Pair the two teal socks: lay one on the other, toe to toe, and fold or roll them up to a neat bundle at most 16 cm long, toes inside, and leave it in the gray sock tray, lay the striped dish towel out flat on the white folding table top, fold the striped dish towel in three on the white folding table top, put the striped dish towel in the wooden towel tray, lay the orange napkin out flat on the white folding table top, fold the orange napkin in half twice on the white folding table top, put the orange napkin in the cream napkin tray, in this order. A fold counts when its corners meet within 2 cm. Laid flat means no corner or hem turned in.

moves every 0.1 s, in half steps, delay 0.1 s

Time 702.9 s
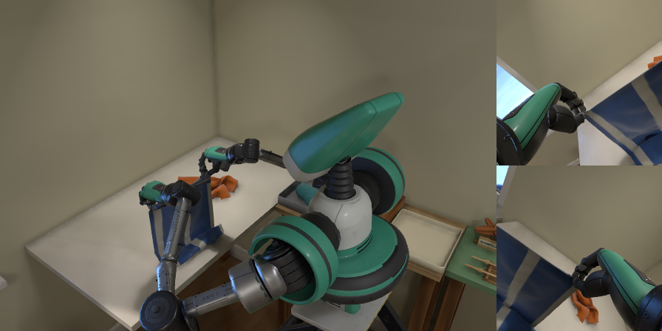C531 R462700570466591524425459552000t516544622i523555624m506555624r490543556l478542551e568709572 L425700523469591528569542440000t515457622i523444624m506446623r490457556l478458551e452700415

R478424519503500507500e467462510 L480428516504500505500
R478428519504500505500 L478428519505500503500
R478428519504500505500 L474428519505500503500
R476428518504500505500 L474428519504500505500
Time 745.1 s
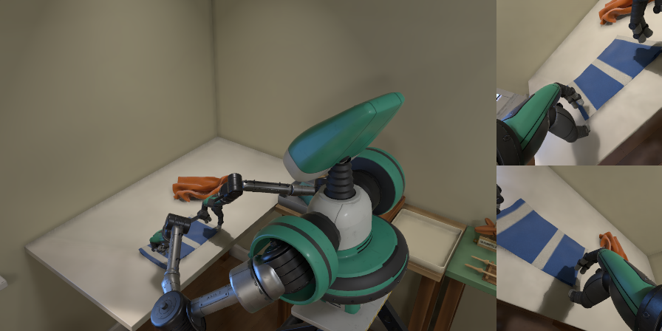C531 R467756569503600498424503565041t515519624i524575625m506575625r490540566l479539559e568720565 L433756525502600497565496424041t515481624i524425625m506425625r490459566l479461560e456710423

R499534502 L498532503
R500534500 L499532502502502501500
R501530498 L500530500
R501518498 L500518500
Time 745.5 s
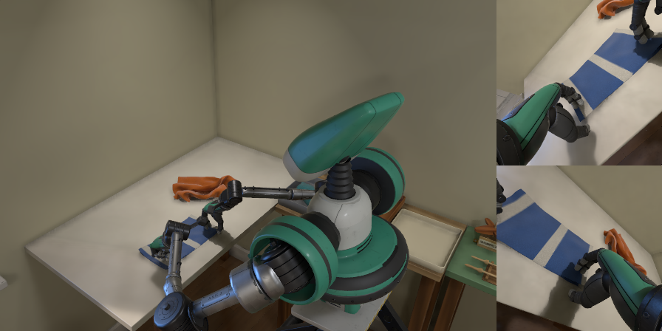C531 R466764569503600498424504565041t515519624i524575625m506575625r490540566l479539559e569722563 L432764526502600498564497423041t515481624i524425625m506425625r490459566l479461560e458712424

L500506500
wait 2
R502500501
L500500500
R500502500 L500502500
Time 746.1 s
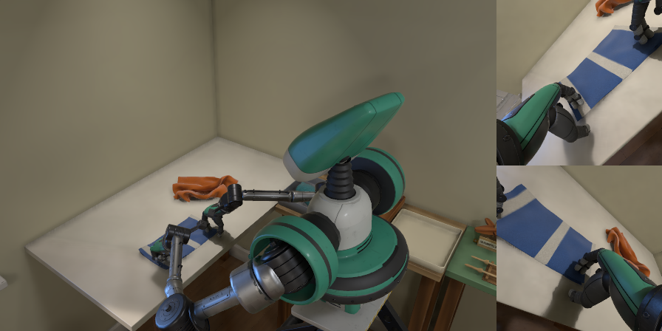C531 R467766569503600498424503565041t515519624i524575625m506575625r490540566l479539559e569722562 L432765526502600498564497423041t515481624i524425625m506425625r490459566l479461560e458713424

R500502500 L501504498
R500504500 L501504498
hold
R501502498 L500504500
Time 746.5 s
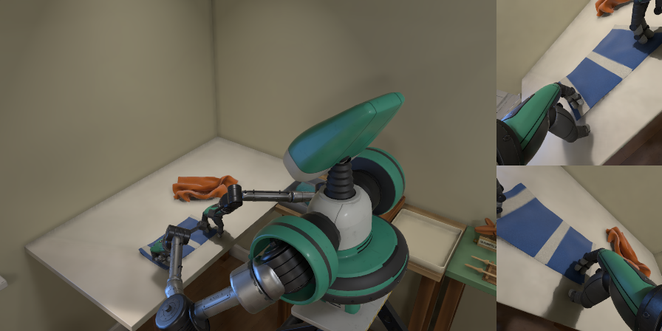C531 R466766569503600498424503565041t515519624i524575625m506575625r490540566l479539559e569722562 L432766526502600498564497423041t515481624i524425625m506425625r490459566l479461560e458713424

Rm500501500
R500502500 Lm501500501
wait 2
R500502500 Li500499500
hold
R504502498498500499500 L505502496499498497500
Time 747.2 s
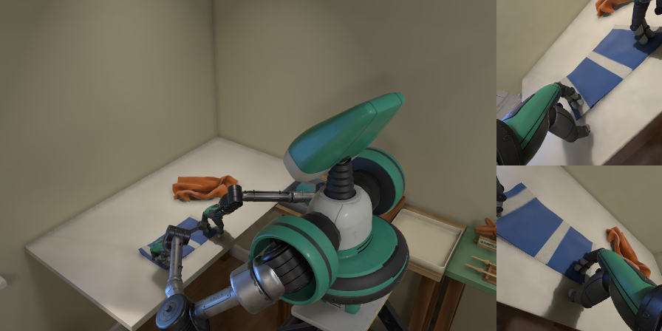C531 R467766569503600498424503565041t515519624i524575625m506575625r490540566l479539559e569722562 L432766526502600498564497423041t515482624i524425625m507425625r490459566l479461560e458713424

R506502494 L509502494498498496500
R510502492 L510502492
R513502492m500500501 L513504492
R514502490 L515504488m499500500
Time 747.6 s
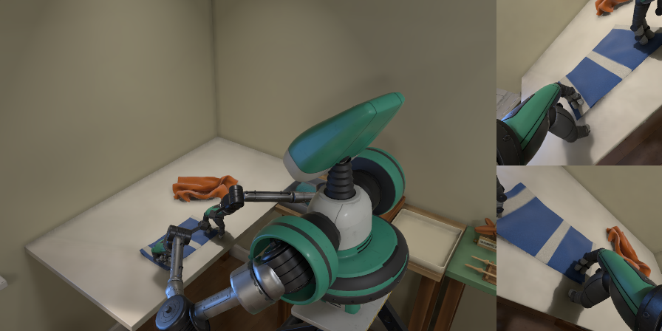C531 R468766568503600498424503565042t515519624i524575625m506576625r490540566l479539559e571723562 L434766525503600498565496424042t515482624i524424625m507425625r490459566l479461560e458713423

R515502488 L516502486
R516504486 L517502485
R517504485 L519502486i500501500
R520502484498500499500 L520502484
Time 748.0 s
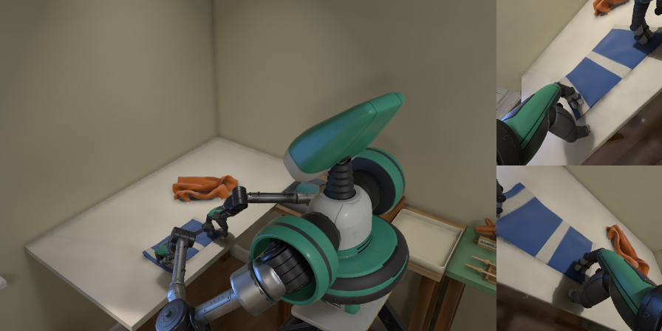C531 R471766565502600498424503565042t515519624i524575625m506576626r490540566l479539559e573723562 L437766522503600498565496424042t515482624i524424625m506424625r490459566l479461560e459713420

R521502485m500499500 L520502484
R520502484m500498500 L520502484
R520502484 L523502484
R520502484 L523502484
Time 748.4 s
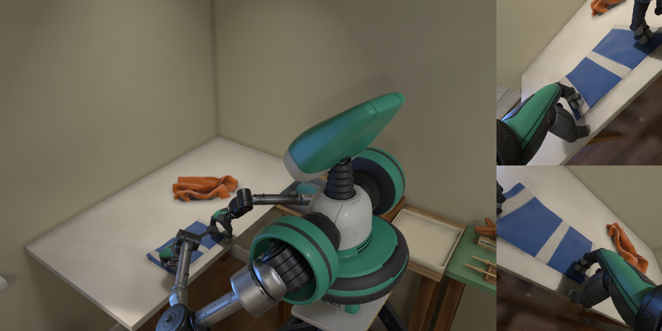C531 R475766562503600498424503565042t515519624i524575625m506576626r490540566l479539559e577724562 L441766519503600497565496424042t515482624i524425625m506424625r490459566l479461560e459714417

R520502484 L521502483m501500500
R521504483500500500500 L521502483502500501500
R523504484502500504500 L521504483505500503500m501501501
R523506484510500511500 L521506483511500509500
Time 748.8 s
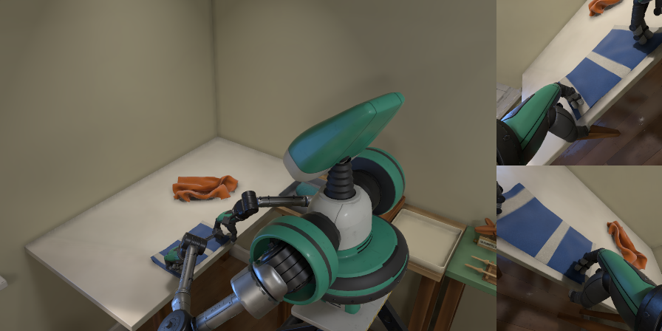C531 R479766559502600498424502565041t515519624i524575625m506575625r490540566l479539559e580725562 L446766516502600499565498424042t515482624i524425625m507424625r490459566l479461560e460714413

R521508483515500517500m499499500 L522508481516500515500
R521508483519500519500 L524508482521500516500
R520508484516500520500 L521508483519500515500
R516508486515500517500 L517508485517500514500
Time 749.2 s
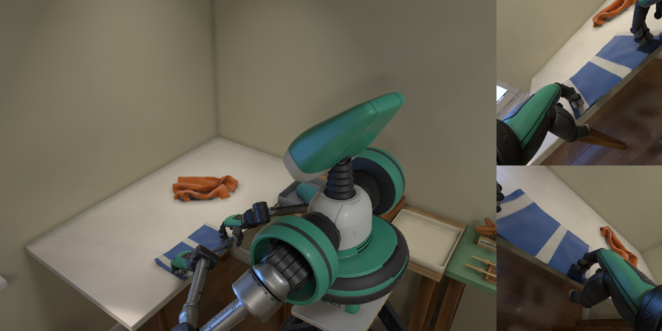C531 R483767556489599510425485565041t515519624i524575625m506575625r490540566l479539559e588726561 L449767512491599511564515425042t515482624i524425625m507424626r490459566l479461560e463715404

R512508489514500516500 L515508488516500513500m499502499
R511508490511500512500m501500499 L513508492512500510500
R510506492508500510500 L512508493509500508500
R506506494 L506504494507500504500
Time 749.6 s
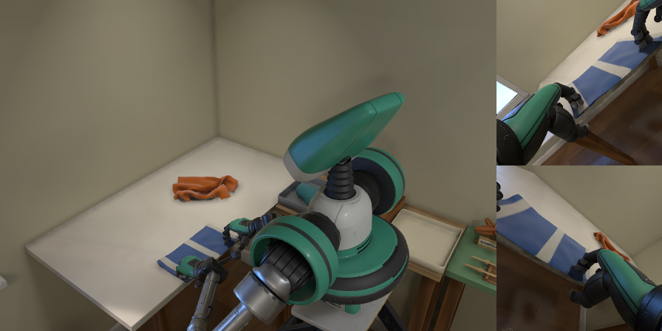C531 R486768554479596519427472563042t515519624i524575625m506576625r490540566l479539559e595728559 L452768510482596522562528427042t515482624i524425625m506425625r490459566l479461560e467717398

hold
Rm500498500 L500502500
R500502500500500500500
Rm500498501
Rm500498501 L500502500
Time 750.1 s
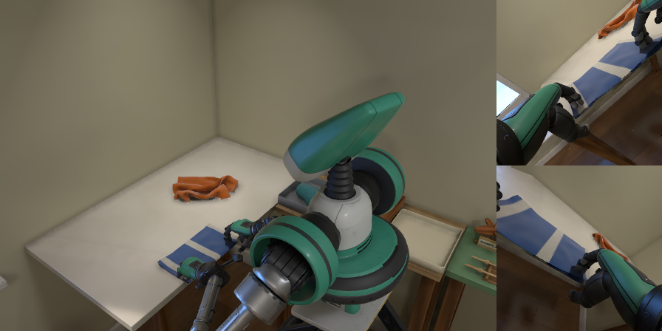C531 R486769554477595520428470563042t515519624i524575625m506576625r490540566l479539559e596728558 L453768510481595524562531428042t515482624i524425625m506425625r490459566l479461560e468717397

R500502500502498501500t500502500i500497500m500497500 L500502500500500500500t500497500i500502500m500503500
R498504499506498506500i500499500m500499500 L499504502506500506500i500501500m500501500
R497504501510500511500t501507499i500496499m500497499r500500499l500500499 L498506503512502510500t501492499i499504500m500504499r500500498l500500499
R498504499511500512500t501500500i500499500m500499500r500499500l500500501 L499506502512502510500t500499500i499500500m500501500r500501500l500501500
R498504499508500510500t501506500i500496500m500497500r500500499l500500499 L497504501511500509500t500494499i500503500m500503500r500500499l500500499
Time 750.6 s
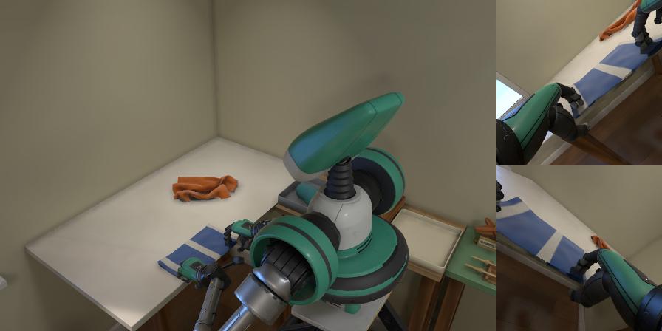C531 R486769554473593524429464561038t515521624i524573625m506574625r490540566l479539559e597728558 L452769511477593528560536429036t515478624i524427625m506426625r490459566l479461559e470718396

R498502499504500505500t500499501i500500501m500499501r500500501l500500501 Lt500502501i501500500m500501501r500500501l500500501
Rt500503500i500499500m500498500r500501500 L500502500t500498500i500502500l500499500
Rt499497500i500501500m500499500r500500501 Lt500503501i500499500l500500501
Ri500501500 L500502500t500502500
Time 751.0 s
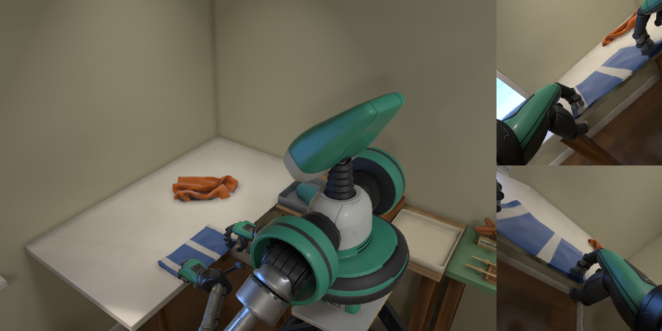C531 R485769554468591528431458559033t516524624i524571625m506573625r490540566l479539560e598729557 L452769511473591533558542431033t515476624i523429625m506428625r490459566l479460559e472719394

hold
R499502502502500501500t500502500i500497500m500497500 L499502502500500500500t500497500i500502500m500502500
R498502503506500506500t500502500i500499500m500499500 L499502502507500504500i500501500m500501500
R500500504508500510500t501507499i500496499m500497499r500500498l500501499 L496502502512500508500t500492498i500503499m500503499r500500498l500500498
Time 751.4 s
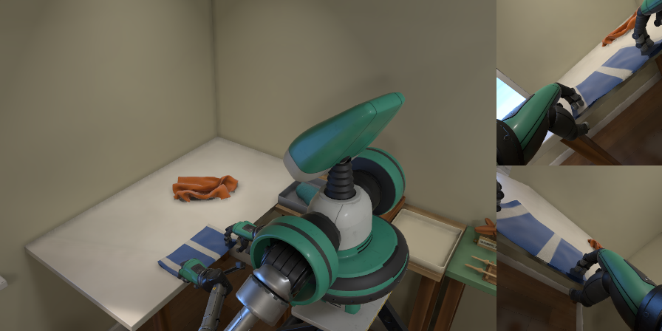C531 R485769554467590529432456558032t515523624i524570625m506571625r490540566l479539560e598729556 L452769511472590534558544431031t515475624i524429625m506429625r490459566l479461560e472720394

R500500504508500510500t500503500i500498500m500497500r500500499l501500500 L496502502511500509500t500499500i500503500m500503500r500501500l500500499
R498500503508500510500t500504500i500497500m500498500l500500499 L496502502507500507500t500495499m500502500
Rt499499501i500500501r500500501l500500501 Lt500502501i500500501m500500501r500500501l500500501
Rt500501500i500499500m500499500l500501500 L500500500502500501500t500499500i500501500m500501500
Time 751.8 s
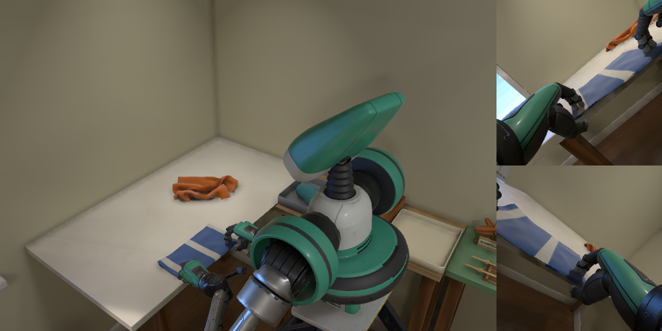C531 R485769555461586533435449556026t515527624i524567625m506569625r490540565l479539559e599730555 L451769512468586539555551434025t515472624i524432625m506431625r490460566l479461559e474721393

Rt500499500i500501500l500500501 L500500500t500503501m500501501
Li500501500
hold
Lt500501500
R499500502502500501500t500504500i500495500m500496500l500500499 L499502502502500501500t500496500i500505500m500505500
R499502502504502505500 L495500504505500503500t500494499i500502499m500503499
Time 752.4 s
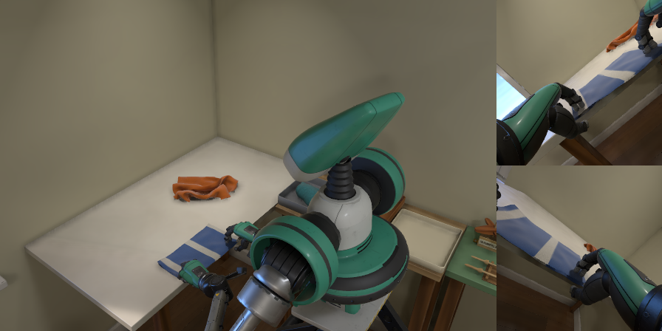C531 R485769555461586533435449556027t515526624i524568625m506568625r490540566l478539560e600730555 L451769512467586540555551434027t515474625i524432625m506432625r490460566l479461560e475721393

R499502502506502506500m500496500 L495498504505500503500t500498500i500502500m500502500
R497502501t500503499i500498499m500498499 L495500504505500503500t500498500i500502500m500501500
R499502502503500502500t501509498i499495499m500495499r500500497l501500498 Lt501492498i499505499m500504499r500500498l500500498
R499502502t501515496i499492498m500493498 Lt500499500i500501500m501500500r500500501l501500500
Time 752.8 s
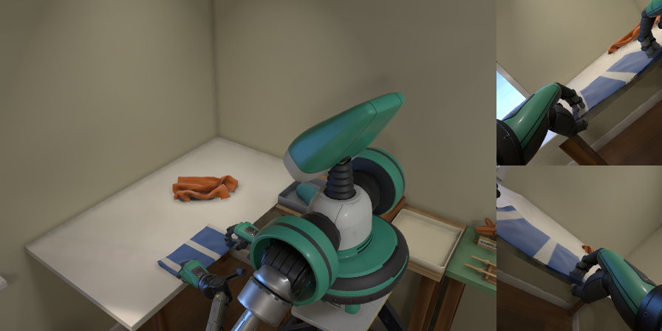C531 R484769555459583536437445555019t515530624i524564625m506565625r490540566l478539559e600730554 L450769512465583543554555436020t515470624i524435625m506435625r490460566l479461560e476722393

Rt501514496m500493498r500500497l501501497 L500498500t500494498i500502499m500503499r500500499l500500499
Rt500508497i499494498r500500497 Lt499504501i501499501m500501501r500500501l500500501
Rt500501500i500497499m500496499r500500497l501500498
Rt500497501i500499500m500498500r500500497l500500498
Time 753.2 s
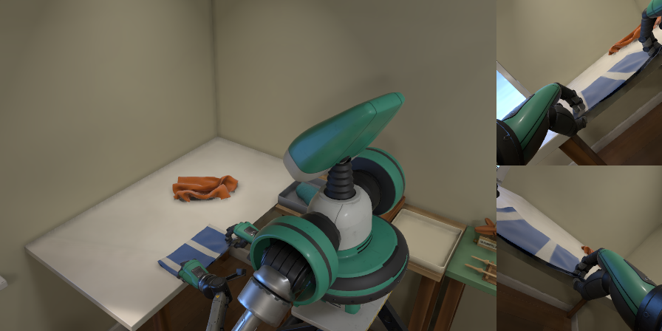C531 R484769556458583537438444554003t516542621i523559624m506561624r490540563l479540556e599731554 L450769513465583543554556436013t515466623i524438625m506437625r490460565l479461559e476722393

Rt499495502m500499501r500500497l500500498
Rt499495502i500500501r500501498l500501498
R500504500498500499500t500498501i500499500l500501499 Lt500497500i500504500m500504500
R498502503494500494500t501506499i499496499m499495499r500502500 L498500503497498498500t501496499i499503499m500502499
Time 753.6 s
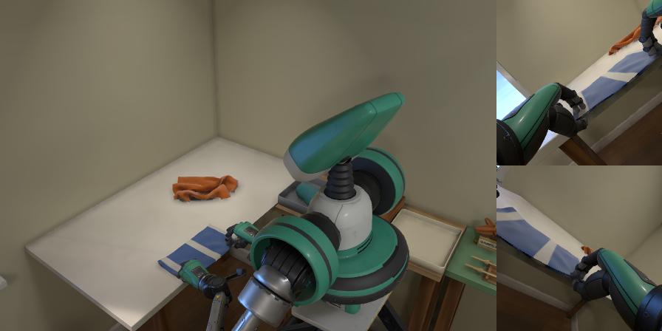C531 R484769556458583538438444554007t516538623i523559625m507561624r490540559l479540554e599731554 L450769513465583543554556437017t515469624i524437626m506437626r490460566l479461559e476722393

R495500504491500492500t501512496i499493498m499493498r500501499l500501499 L498498503492498495500t501490498i499505499m500505498r500500498l500500498
R495502504491500492500r499501498 L498498503492500495500t500499500i500502500m500502499r501500500l501500500
R496502502493500493500m500494498l500501498 L499498502495500497500t500494498i500504499m500505498r500500499l500500499
Rt500506498m500495499r500501498 L500500500497500498500t501490497i499506498m499507498r500500497l500499498
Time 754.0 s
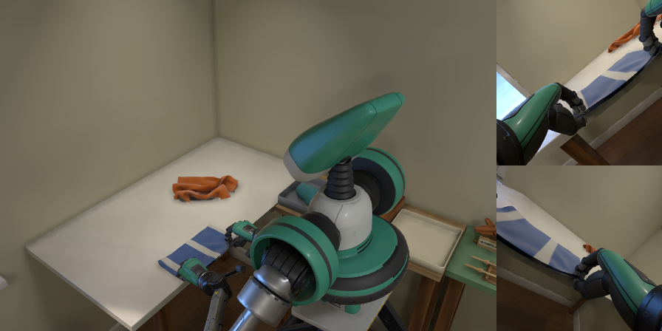C531 R483768556462586533435449557001t516541622i523556624m506559624r490542558l479541552e598730555 L450768513467586539555551435009t515464624i524441625m506439625r491460565l479461559e474722395

Rt500504499i500497499m500496499 Lt501487495i499507497m499508497l501500497
Rt500503499m500497499r500501499 Lt501490497i499506498r500500497l501499497
Rt500502500i500499500m500498500 L500502500t500493498r500500497l501499498
Rt500499500m500499500 Lt500495498i499504499m500505498l500500498
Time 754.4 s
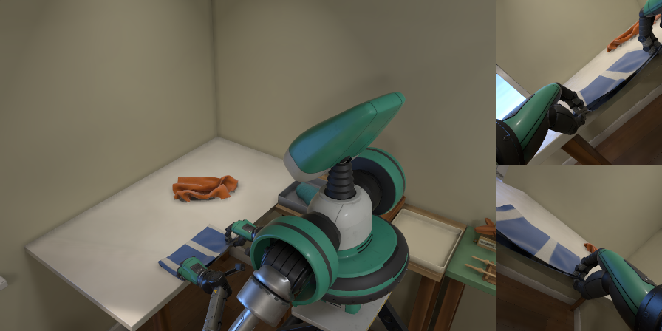C531 R483768556463587533435450557001t516541623i523556624m506558624r490543556l478542551e598730555 L450768513467586538556550434002t516459622i524443624m506442624r490460562l479460556e474721395

Rt500498500i500500501r500500501l500499501 Lt500496499r500500497l500500498
Rt500498500r500499503l501499502 Lt500498499i499503499m500504499l500500498
Rr500499504l501498503 Lr500499497l500499498
R498502503494500494500t500504499i500498499m500497499l501499503 L496500502496500495500t500492497i499506498m500506498
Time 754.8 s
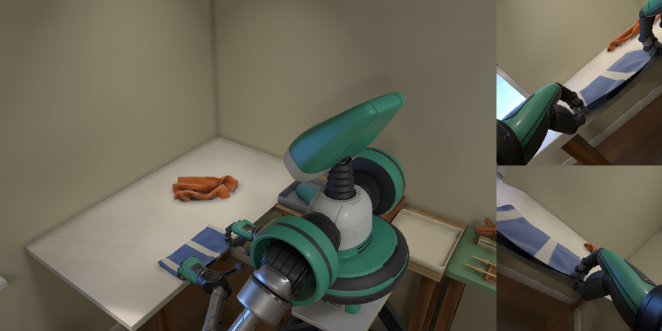C531 R483768556462587533435450557003t516539623i523556625m506558624r490542557l478541552e598730555 L450768513467586538556550434002t516460622i523443625m506442624r490460559l479460553e474721395

R495500504490500486500t501510497i499495498m500495498r500500501l500500501 L494498506489500488500t501490496i499507498m500507497l500499499
R494500506490500486500t501513496i499494498m500493498r500501498l500501499 L494498506487502487500r499499499l500499499
R495498504490500489500i499495498l500501498e487492513 L494498506488502490500
R498500503493500493500t501512496i499495498r500501497l500501498 Lt501489496r500499499
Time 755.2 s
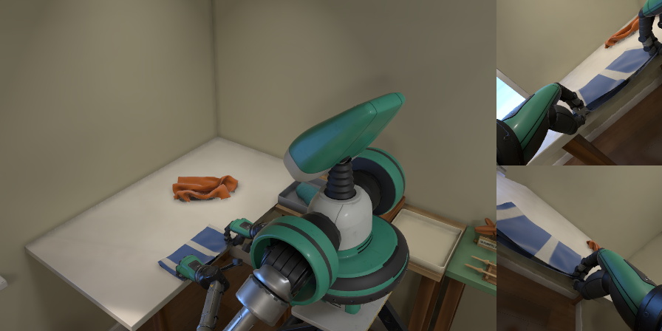C531 R483768556468591528432458560000t516540623i523555625m506557624r490542560l479541554e596730556 L449767514473590533558543431001t516460622i523445624m506443624r490459557l479458552e471720396

Ri499494498m499494498l500501498 L499500502497500498500r500498499
Rr500501498 L500500500i499506498m499506498
Rt501512495
R499502502t501513495m500493497l500500499
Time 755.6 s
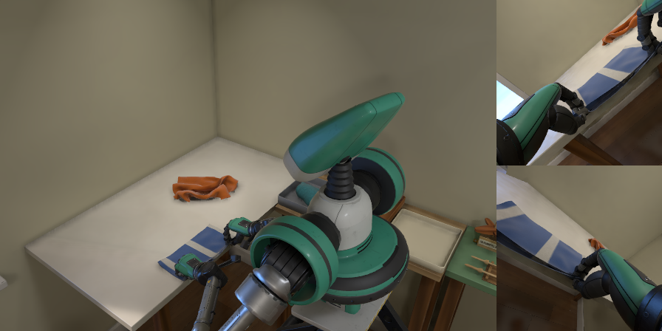C531 R482768556471592526431461561000t516541623i523555625m506556624r490543557l478542551e595729558 L449767514475592530559539429001t516460622i523445625m506444624r490457556l478458551e470719398

Ri499493497 Lt501488496
Lm500506497
Li499507498
hold
Lm500507497
Lt501487495
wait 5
R499492502 L499494502
R497482505502498501500 L498484503502500501500i498507497
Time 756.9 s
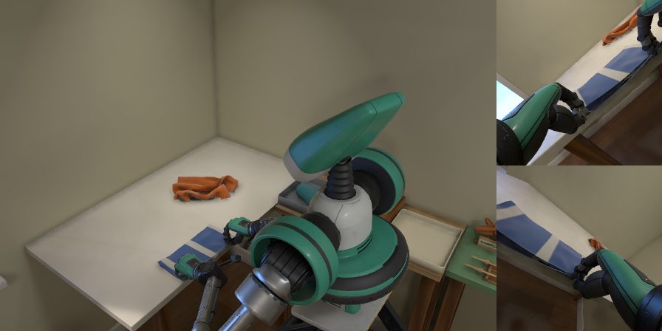C531 R482767557471592525431461561000t516541623i524555625m507556624r490543556l478542551e595729558 L449767514475592530559539429000t516460623i524445625m506444624r490457556l478458551e470719398

R493468507 L495472504
R490458508 L494462506502500501500e487486501
R490456508502500501500 L493458507502500501500
R490458508 L492460509
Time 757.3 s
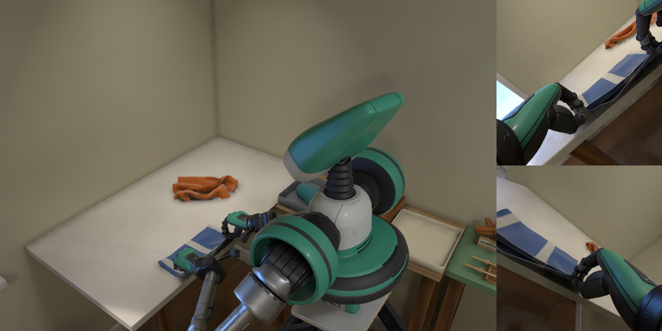C531 R480759558470592526430460560000t516541623i524555625m507556624r490543556l478542551e594727560 L448759515475592531559540430000t516460623i523445625m506445624r490457556l478458551e467717398

R487458508 L489458510
R487458508 L486458510
R487458508 L486458510
R486460510 L486458510
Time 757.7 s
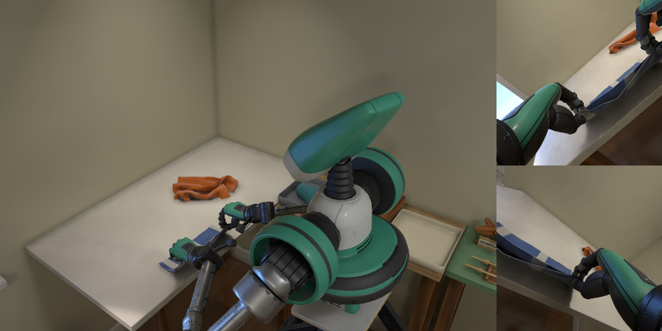C531 R478751560470592527430460560000t516541623i524555625m507556624r490543556l478542551e591726561 L445752517475592531559540430000t516460623i523445625m506445624r490457556l478458551e465715399

R485460512e480488516 L484460514
R483460515498500499500 L483460515498500499500
R482462517497500498500 L480462516e481484519
R480464516 L480462516498500499500
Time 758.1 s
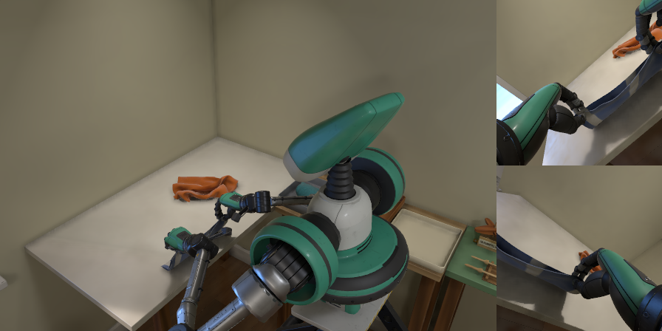C531 R474742563471592526430461560000t516541623i524555625m507556624r490543556l478542551e586724564 L441742520475592531559540430000t516460623i523445625m506445624r490457556l478458551e461712403

R480464513498500499500 L480464516497500498500
R481462514 L481464514
R483460515499500497500 L482462512499500497500
R485462512 L485460512499500497500
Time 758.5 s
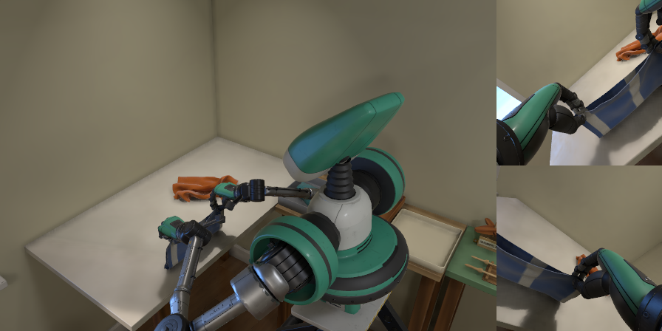C531 R470735566472593525430462560000t516541623i524555625m507556624r490543556l478542551e581722565 L437735523476593529560538429000t516460623i523445625m506445624r490457556l478458551e459710406

R486460510498500499500 L486460510498500499500
R486458510498500499500 L488460511498500499500
R486458510497500498500 L488458511498500499500
R489458510 L489458510498500499500
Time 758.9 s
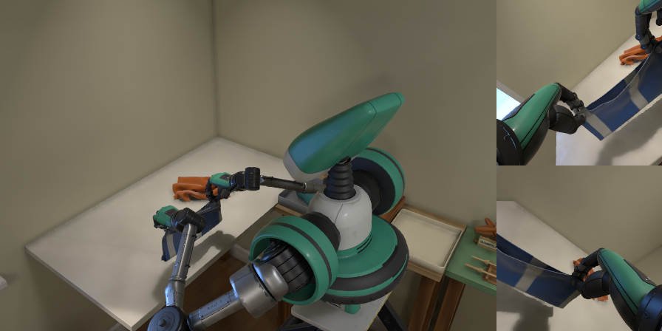C531 R467726568473593524429464561000t516541623i524555625m507556624r490543556l478542551e576720566 L435727526478593528560536429000t516460623i523445625m506445624r490457556l478458551e456707410

R490460508 L490460508
R492464505498500499500 L493464507498500499500
R495472504e485484509 L492472505
R497478505 L496480502498500499500
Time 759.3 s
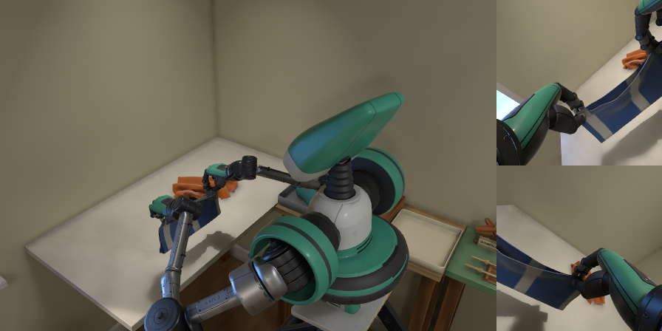C531 R465718570474594522429466561000t516541623i524555625m507556624r490543556l478542551e571717567 L433719527478594527561535428000t516460623i523445625m506445624r490457556l478458551e454705414

L500490500
R500496500 L500496500
L500498500
hold
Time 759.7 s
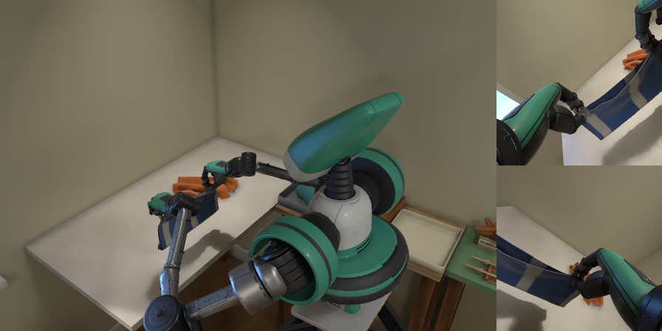C531 R465716570474594522429466561000t516541623i524555625m507556624r490543556l478542551e569716568 L432717527479594526561534428000t516460623i523445625m506445624r490457556l478458551e453704415

hold
hold
hold
hold
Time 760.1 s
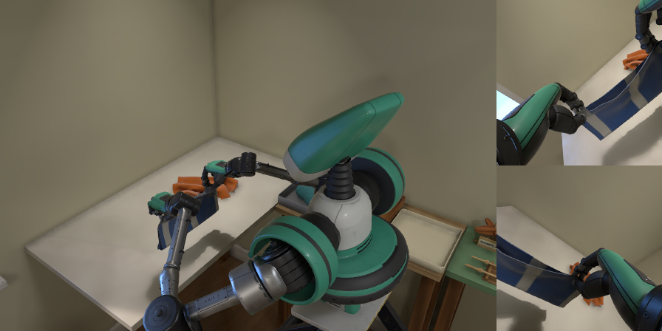C531 R465717570474594522429466561000t516541623i524555625m507556624r490543556l478542551e569716568 L432717527479594526561534428000t516460623i523445625m506445624r490457556l478458551e453704415

hold
hold
hold
hold
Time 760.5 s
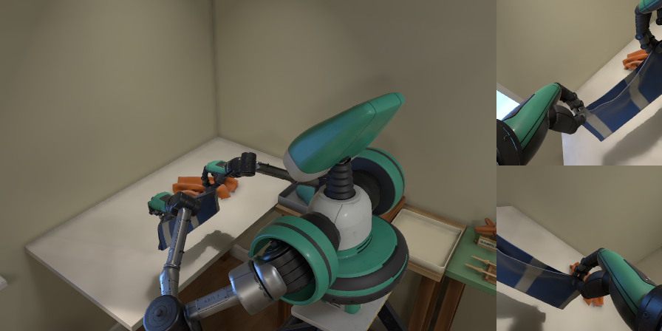C531 R465717570474594522429466561000t516541623i524555625m507556624r490543556l478542551e569716568 L432717527479594526561534428000t516460623i523445625m506445624r490457556l478458551e453704415

hold
hold
hold
hold
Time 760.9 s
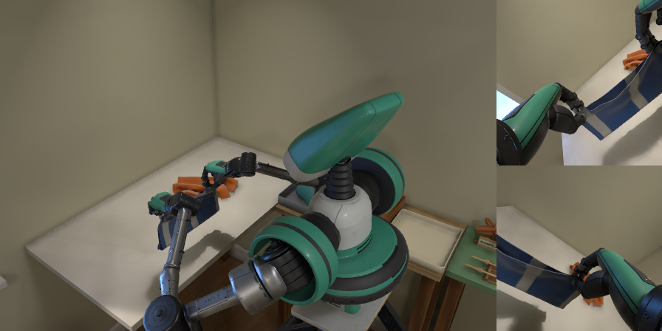C531 R465717570474594522429466561000t516541623i524555625m507556624r490543556l478542551e569716568 L432717527479594526561534428000t516460623i523445625m506445624r490457556l478458551e453704415

hold
hold
hold
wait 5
B499499496
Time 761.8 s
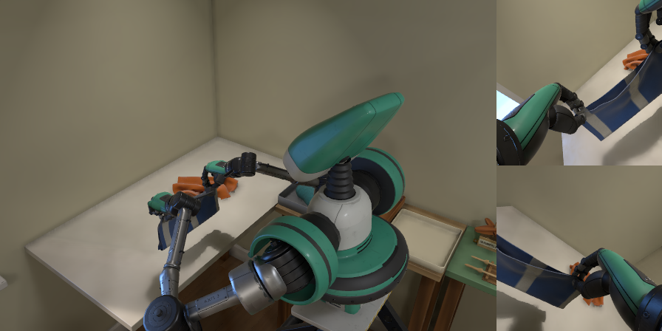C531 R465717570474594522429466561000t516541623i524555625m507556624r490543556l478542551e569716568 L432717527479594526561534428000t516460623i523445625m506445624r490457556l478458551e453704415

B498498487
B496497476
B494496465
B492495456
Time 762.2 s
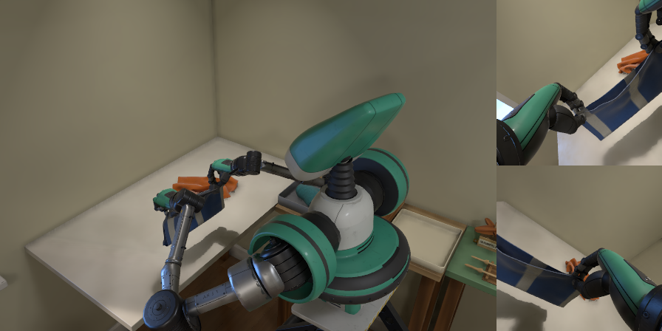C531 R474717576476594524433466566000t516541623i524555625m507556624r490543556l478542551e579716567 L439717536481594528556534424000t516460623i523445625m506445624r490457556l478458551e453704422

B490494447
B489493439
B488492432
B487491426
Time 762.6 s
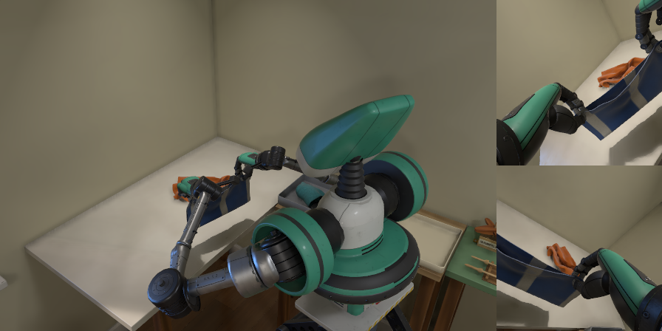C531 R497716587480594527444466575000t516541623i524555625m507556624r490543556l478542551e596716564 L456717553485594530544534417000t516460623i523445625m506445624r490457556l478458551e452704436

B486491423
B485491421
B485491421
B486491422
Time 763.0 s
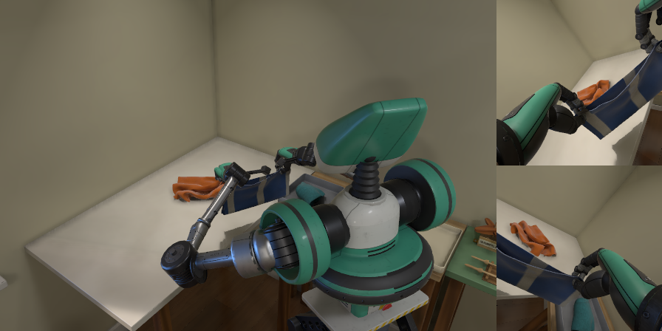C531 R535717598486594531463466587000t516541623i524555625m507556624r490543556l478542551e625716552 L487717574493594533523534409000t516460623i523445625m506445624r490457556l478458551e456704460

B487491425
B487492429
B488493435
B490493443
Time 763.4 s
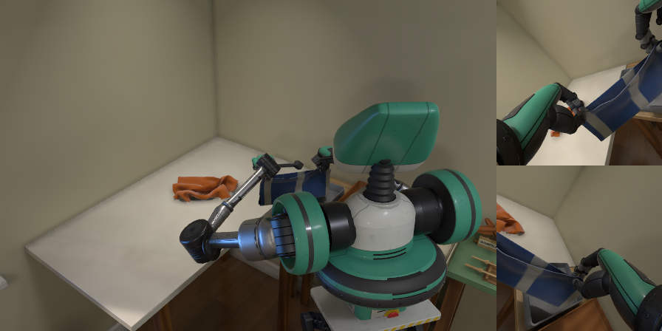C531 R573717599493594533483466593000t516541623i524555625m507556624r490543556l478542551e650716534 L520717586500594534502534406000t516460623i523445625m506445624r490457556l478458551e465704483

B491494451
B493495460
B495496471
R497498501499500497500 B497498482
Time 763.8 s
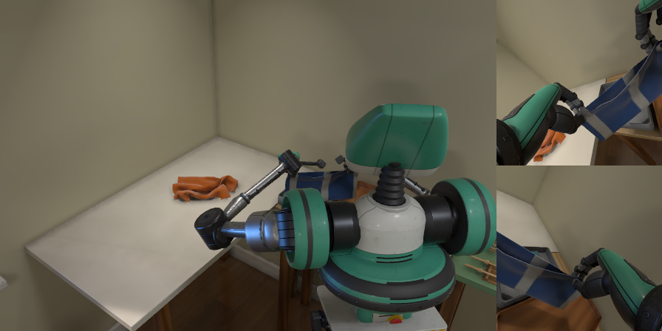C531 R595716595498594534496466594000t516541623i524555625m507556624r490543556l478542551e665716519 L542716590504594534489534407000t516460623i523445625m506445624r490457556l478458551e474704496

hold
hold
hold
hold
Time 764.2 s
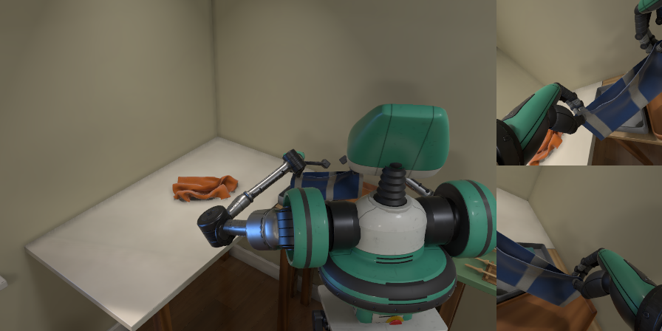C531 R598716594500594534497466594000t516541623i524555625m507556624r490543556l478542551e667715516 L545717590505594534487534407000t516460623i523445625m506445624r490457556l478458551e476704499

R503500499
hold
hold
hold
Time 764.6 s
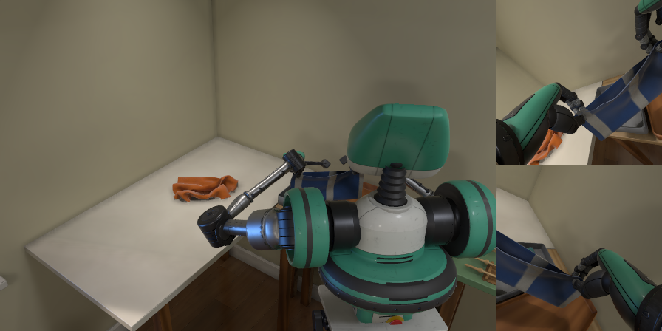C531 R599716595500594534497466594000t516541623i524555625m507556624r490543556l478542551e667715516 L545717590505594534487534407000t516460623i523445625m506445624r490457556l478458551e476704499

hold
R506498509500496500500 L507500500500496500500
R513498520500490500500 L515498503500490500500
R520498532502484501500 L524498504502486501500
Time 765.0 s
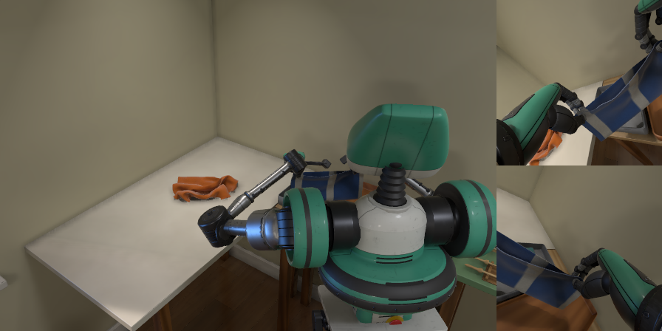C531 R599716596499594534495466594000t516541623i524555625m507556624r490543556l478542551e667715516 L546717590505594534489534407000t516460623i523445625m506445624r490457556l478458551e476704500

R523498541502480501500 L528498504502482501500
R524498544502478501500 L531500503502480501500
R524498544503478502500 L532500502502480501500
R524498544503478502500 L535500501503480499500
